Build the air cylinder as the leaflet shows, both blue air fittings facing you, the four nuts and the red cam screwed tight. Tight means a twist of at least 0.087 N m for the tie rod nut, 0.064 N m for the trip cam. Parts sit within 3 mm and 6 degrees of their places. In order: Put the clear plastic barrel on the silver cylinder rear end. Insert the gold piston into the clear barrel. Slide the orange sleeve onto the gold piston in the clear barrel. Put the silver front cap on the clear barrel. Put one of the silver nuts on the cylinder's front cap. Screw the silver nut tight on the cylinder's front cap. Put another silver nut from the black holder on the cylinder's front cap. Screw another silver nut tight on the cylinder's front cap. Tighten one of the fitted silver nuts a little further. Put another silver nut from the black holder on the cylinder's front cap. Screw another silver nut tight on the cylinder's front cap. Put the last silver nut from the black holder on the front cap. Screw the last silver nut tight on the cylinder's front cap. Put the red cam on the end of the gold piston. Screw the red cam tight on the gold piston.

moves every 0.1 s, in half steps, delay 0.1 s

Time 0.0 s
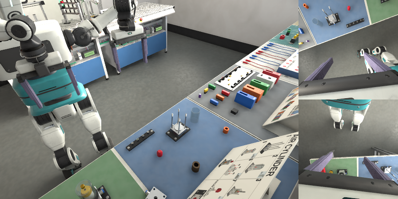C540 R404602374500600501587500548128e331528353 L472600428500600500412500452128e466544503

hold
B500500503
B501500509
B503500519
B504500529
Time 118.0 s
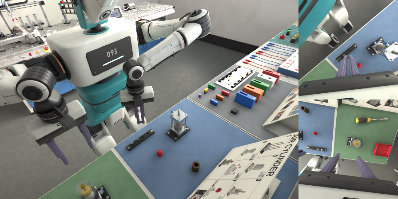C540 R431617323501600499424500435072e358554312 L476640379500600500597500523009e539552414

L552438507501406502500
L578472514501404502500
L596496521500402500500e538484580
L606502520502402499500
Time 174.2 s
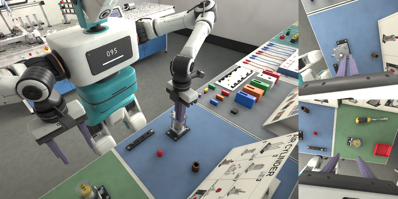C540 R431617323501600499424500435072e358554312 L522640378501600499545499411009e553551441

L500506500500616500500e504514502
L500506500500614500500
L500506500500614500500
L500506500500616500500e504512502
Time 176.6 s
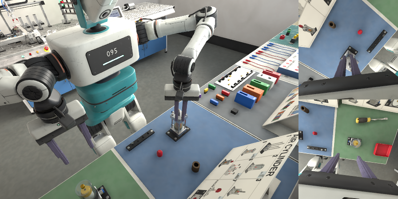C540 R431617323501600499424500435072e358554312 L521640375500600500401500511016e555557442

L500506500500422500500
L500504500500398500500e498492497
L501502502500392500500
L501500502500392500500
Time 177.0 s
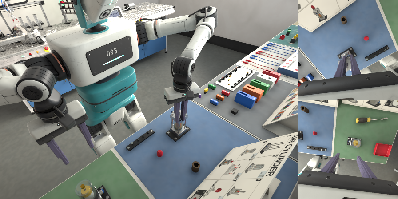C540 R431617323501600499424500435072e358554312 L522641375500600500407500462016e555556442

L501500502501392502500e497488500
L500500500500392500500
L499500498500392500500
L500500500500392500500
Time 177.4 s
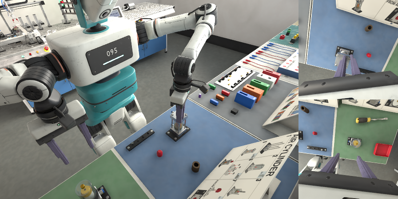C540 R431617323501600499424500435072e358554312 L523641377500600500465500406016e554554441

L500500500500392500500e496488498
L497500500498394501500
L497498500498394501500e494484499
L501498502500392500500
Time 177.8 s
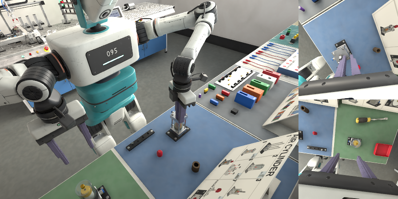C540 R431617323501600499424500435072e358554312 L522641378500600500535500406016e554552441

L500500500500392500500
L500500500500392500500
L500500500500392500500e492484493
L500498500500392500500
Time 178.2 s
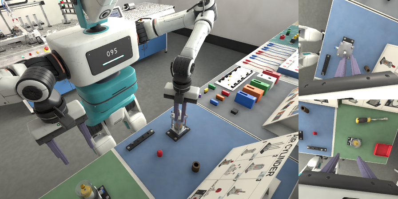C540 R431617323501600499424500435072e358554312 L521641379500600500596500472016e553549440

L500498500500392500500
L502498499500392500500e489480493
L500500500500392500500
L499500498500394500500
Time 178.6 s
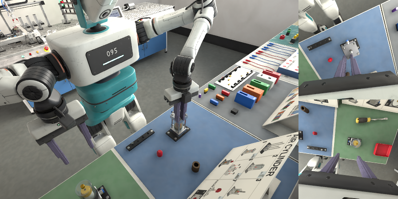C540 R431617323501600499424500435072e358554312 L519641378500600500586500552016e551545439

L500500500500394500500
L500498500502392499500
L498498501500394500500e487478493
L500500500500408500500
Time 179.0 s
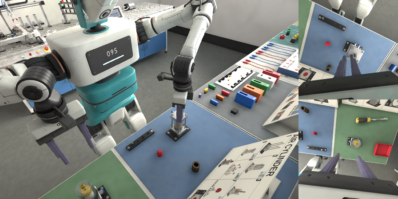C540 R431617323501600499424500435072e358554312 L519641377500600500521500598016e549541438

L501500502500428500500
L500500500500452500500
L498500501500474500500
L498500501500488500500
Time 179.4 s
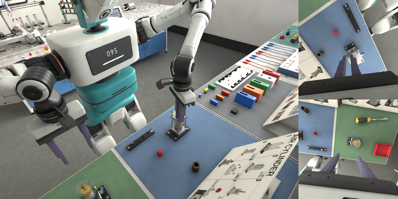C540 R431617323501600499424500435072e358554312 L519641376500600500468500595016e547538438

hold
hold
L500500500500500500484
hold
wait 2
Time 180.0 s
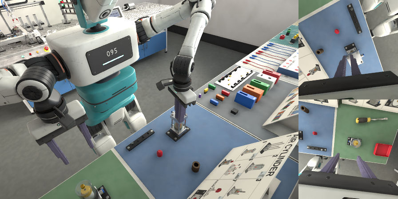C540 R431617323501600499424500435072e358554312 L519641376500600500460500592016e547538438

hold
hold
L498500501500504500500
L500500503501540502500
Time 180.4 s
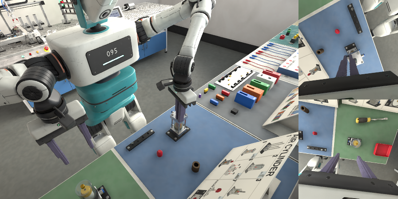C540 R431617323501600499424500435072e358554312 L519640375500600500461500592009e547538438

L500500503501586502500
L500500503502608499500e510518503
L498500501500614500500
L498500501500614500500
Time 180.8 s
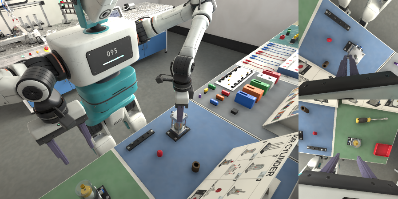C540 R431617323501600499424500435072e358554312 L519641377500600500523500597009e549541438

L500500503500614500500e509518505
L501500502500616500500
L501500502500616500500
L501500502500614500500e505514503
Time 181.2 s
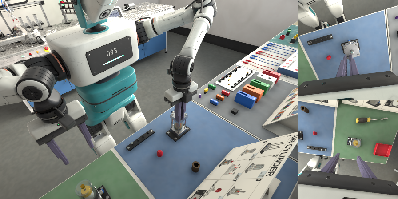C540 R431617323501600499424500435072e358554312 L519641378500600500590500544009e551545439

L501500502502614499500
L501500502502614499500
L501502502501614502500
L500500500500614500500e505512503
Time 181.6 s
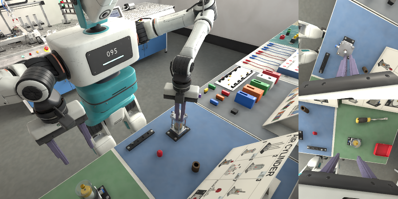C540 R431617323501600499424500435072e358554312 L521641379500600500592499460009e552549440

L500500500500614500500
L500500500500614500500
L501500502500614500500e503512500
L501500502500614500500
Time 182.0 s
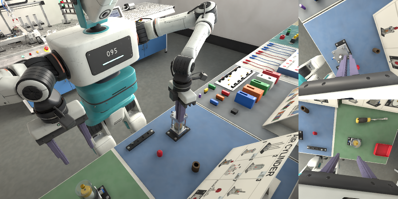C540 R431617323501600499424500435072e358554312 L522641378500600499528499404009e554552441

L502500499500614500500
L502500499500614500500e502508499
L500500500499614498500
L500500500499614498500
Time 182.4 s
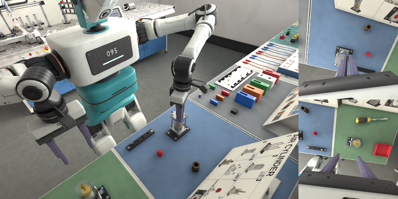C540 R431617323501600499424500435072e358554312 L523641376499600500445499417009e554555442

L500500500500614500500
L500500500500614500500e500506497
L500498500500612500500
L500498500500576500500
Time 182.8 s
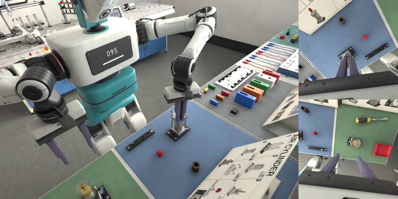C540 R431617323501600499424500435072e358554312 L521641375499600500401499488009e555557442

L500498500500528500500
hold
L500498500500500500500
L500498500500500500515
L500498500500500500507
hold
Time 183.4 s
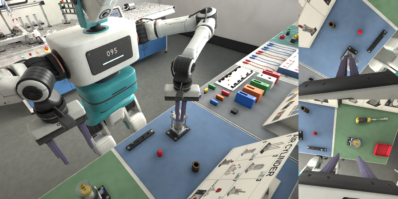C540 R431617323501600499424500435072e358554312 L521641375499600500401499512009e555558442

hold
hold
hold
L500502500500498500500
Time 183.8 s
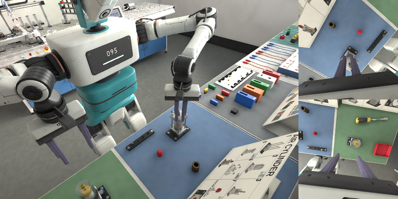C540 R431617323501600499424500435072e358554312 L521640375499600500401499512016e555558442

L500500500500464500500
L500500500500420500500e497490500
L500500500500398500500
L500500497500392500500
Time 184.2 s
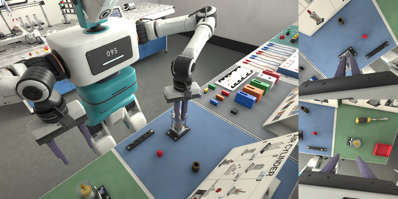C540 R431617323501600499424500435072e358554312 L522640375500600500404500472016e555557442

L502500499500392500500e497486500
L501500502500392500500
L498500501500392500500
L500500500500392500500
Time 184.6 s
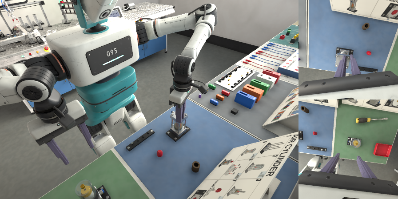C540 R431617323501600499424500435072e358554312 L523641376500600500455500411016e554554441

L500500500500392500500e496488498
L500500500500392500500
L500500500500394500500
L502500499498394501500e496488498
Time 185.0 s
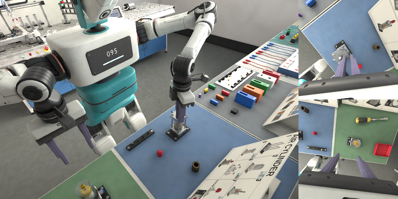C540 R431617323501600499424500435072e358554312 L523641378500600500535500406016e554552441

L500500500498392501500
L498500501500392500500
L498500501500392500500e492486493
L502500499500392500500
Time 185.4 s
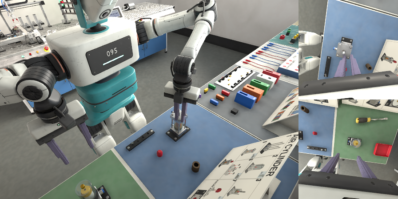C540 R431617323501600499424500435072e358554312 L521641379500600500592500462016e553550440

L502498499500392500500
L500500500500392500500e492482496
L500500500500392500500
L500500500500392500500
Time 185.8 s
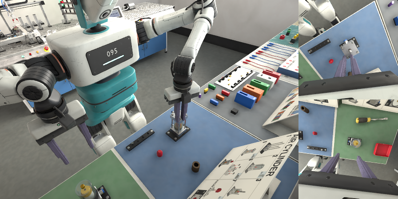C540 R431617323501600499424500435072e358554312 L520641378500600500591500542016e551546440

L500500500500394500500
L500502500500394500500e489478493
L500500500500392500500
L500498500502394499500
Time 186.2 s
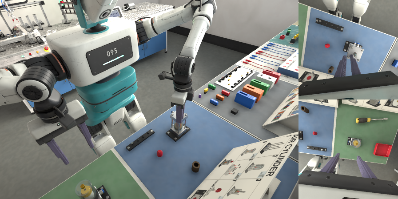C540 R431617323501600499424500435072e358554312 L519641377500600500541500591016e549543439

L498500501500408500500
L500500500500428500500
L500500500500452500500
L500500500500472500500
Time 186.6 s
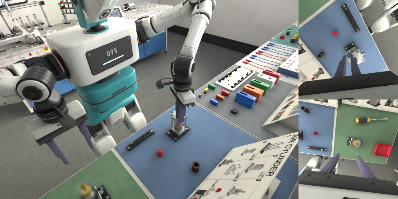C540 R431617323501600499424500435072e358554312 L519641375500600500469500595016e547539438

L498500501500488500500
hold
hold
L500500500500500500484
hold
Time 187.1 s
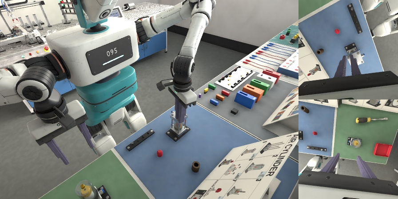C540 R431617323501600499424500435072e358554312 L519641375500600500460500592016e547538437

hold
hold
hold
hold
L502500499500504500500
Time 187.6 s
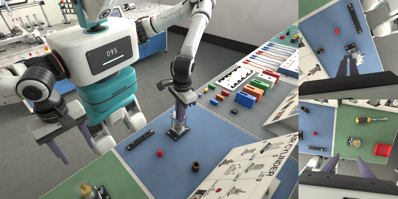C540 R431617323501600499424500435072e358554312 L519641375500600500460500592010e547538437

L500500500500540500500
L500500500500584500500e507512502
L500500500500608500500
L500500500500614500500
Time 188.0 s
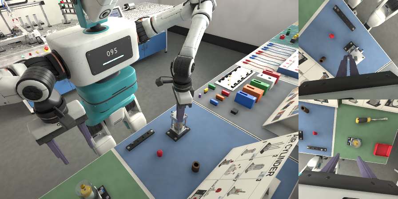C540 R431617323501600499424500435072e358554312 L519641376500600500502500600009e548540438

L500500500500614500500
L500500500500614500500
L500500500500614500500e507514505
L500500500500614500500
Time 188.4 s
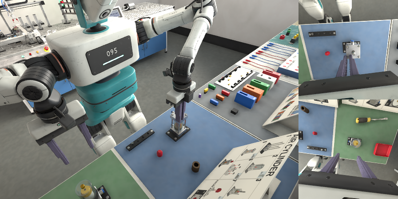C540 R431617323501600499424500435072e358554312 L519641378501600500578499563009e551545439

L500500500500614500500
L500500500500614500500
L501500502500614500500e507512505
L501500502501614502500
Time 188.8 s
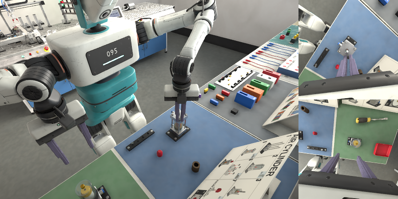C540 R431617323501600499424500435072e358554312 L520641379501600500598499481009e552548440

L503500500500614500500
L502500499500614500500e504512502
L503502500500614500500
L503502500500614500500
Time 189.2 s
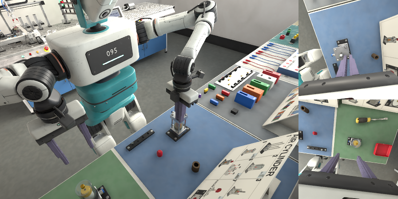C540 R431617323501600499424500435072e358554312 L522641378500600500548500412009e553551441

L503502500500614500500e502512499
L503502500499614498500
L503502500499614498500
L503502500500614497500e502508499
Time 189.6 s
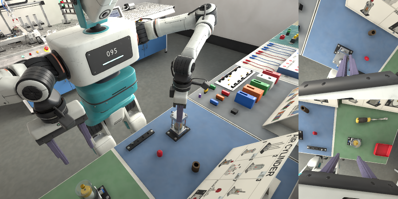C540 R431617323501600499424500435072e358554312 L523641377499600499464499407009e554554442

L503500500502614499500
L503500500500614500500
L502500499500614500500e502506499
L502500499499612498500
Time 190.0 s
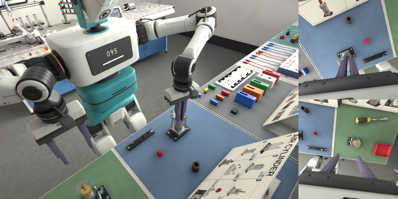C540 R431617323501600499424500435072e358554312 L522641375499600500410499457009e555557442

L502500499499576498500
L502500499499530498500
hold
hold
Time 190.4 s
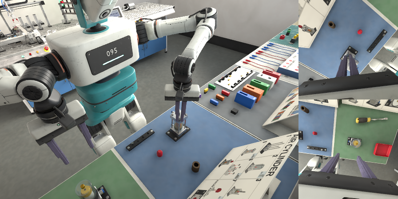C540 R431617323501600499424500435072e358554312 L521641375499600500401500512009e555558442

L502500499500498500514
L502500499500498500507
hold
hold
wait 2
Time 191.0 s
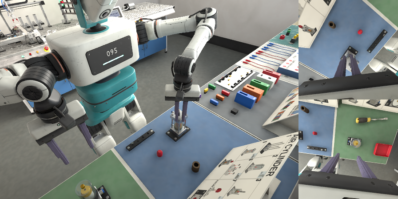C540 R431617323501600499424500435072e358554312 L521641375499600500401500512016e555558442

L500500500500482500500
L500500500500440500500
L500500500500406500500e497488500
L500500500500394500500
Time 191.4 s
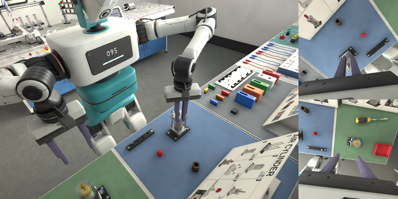C540 R431617323501600499424500435072e358554312 L522641375500600500402500481016e555558442

L499500498500394500500
L497500500500394500500e496490495
L500500500500392500500
L500500500500392500500e497488500
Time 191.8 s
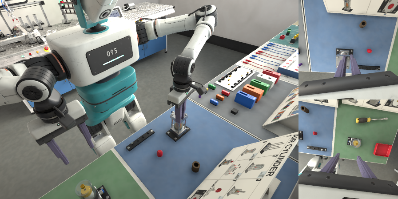C540 R431617323501600499424500435072e358554312 L523641376500600500446500416016e555555441

L500502500500392500500
L500500500500392500500
L501500502498392501500e496486501
L500500503498392501500
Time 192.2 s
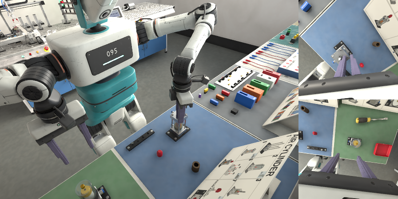C540 R431617323501600499424500435072e358554312 L523641378500600500525500403016e554553441

L498500501500392500500
L500500500500392500500
L500498500500392500500e495484497
L500498500500394500500
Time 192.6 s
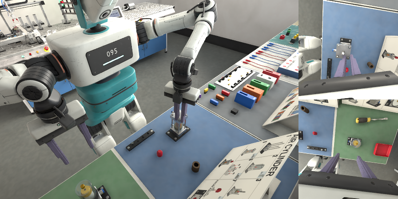C540 R431617323501600499424500435072e358554312 L521641379500600500588500453016e553551440

L502500499500394500500
L500500500500392500500e492482496
L500500500500392500500
L502500499500392500500
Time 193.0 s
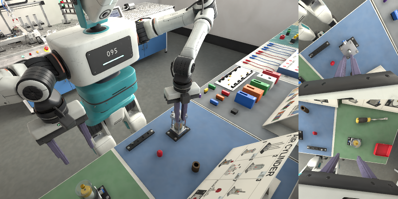C540 R431617323501600499424500435072e358554312 L520641379500600500597500523016e552547440

L500500500500392500500
L500500500499392498500e489476496
L500500500500392500500
L500498500500392500500
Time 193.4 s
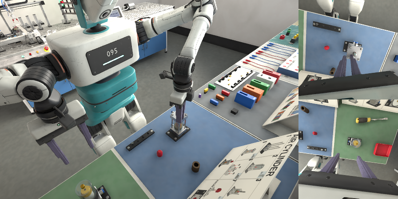C540 R431617323501600499424500435072e358554312 L519641377500600500540500592016e550543439

L500500500500400500500
L498500501500420500500
L500500500500442500500
L500500500500464500500
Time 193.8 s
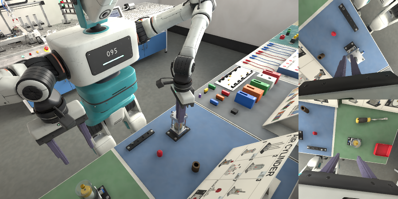C540 R431617323501600499424500435072e358554312 L519641376500600500474500596016e548540438

L500500500500480500500
hold
L500500500500498500500
hold
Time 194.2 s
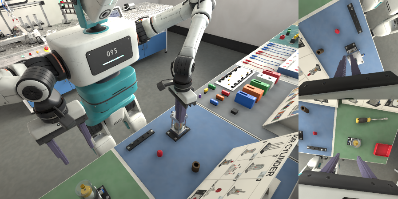C540 R431617323501600499424500435072e358554312 L519641375500600500460500592016e547539438

hold
L500500500500500500484
hold
hold
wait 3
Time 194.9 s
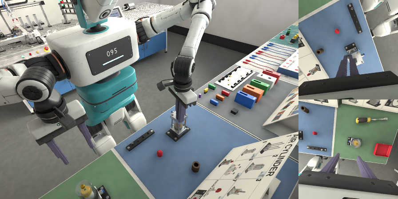C540 R431617323501600499424500435072e358554312 L519641375500600500460500592009e547539438

L499500498500518500500
L500500497500564500500e504506502
L500498497500600500500
L499498498500612500500
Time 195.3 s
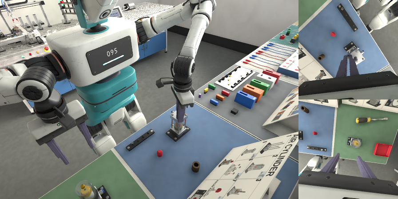C540 R431617323501600499424500435072e358554312 L519641376500600500492500600009e548540438

L500498500500614500500
L500500500500614500500
L500500500500614500500e509512508
L500500500500614500500
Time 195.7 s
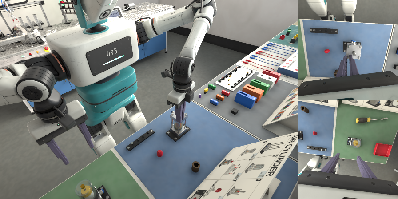C540 R431617323501600499424500435072e358554312 L519641377501600500571499571009e550545439

L501500502500614500500
L501500502500614500500
L501500502500614500500e505514503
L501500502500614500500
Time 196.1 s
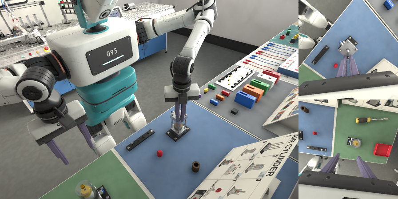C540 R431617323501600499424500435072e358554312 L520641378500600500600500491009e552548440

L501500502500614500500
L502500503502614499500e504510502
L504500502502614499500
L504500502502614499500
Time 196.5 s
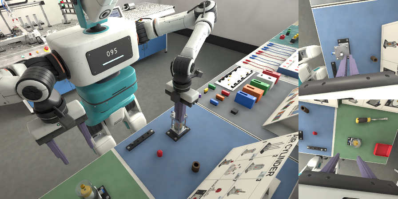C540 R431617323501600499424500435072e358554312 L522641378500600499566500425009e553551441

L504500502500614500500e504508505
L504500502499614498500
L503500500499614498500
L503500500500614497500
